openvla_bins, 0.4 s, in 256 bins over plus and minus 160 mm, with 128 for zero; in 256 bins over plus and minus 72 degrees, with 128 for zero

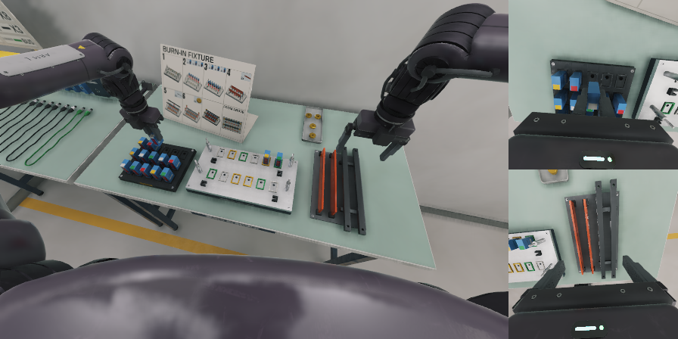R 302 -50 508, 0 54 84, 97 20 -12, 110. L -362 -122 662, 0 54 84, 97 20 -12, 19. Base. Camera 603, 0 -54 -84

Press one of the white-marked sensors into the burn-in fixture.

128 128 128 128 128 128 255 163 107 88 128 128 128 0 128 128 128
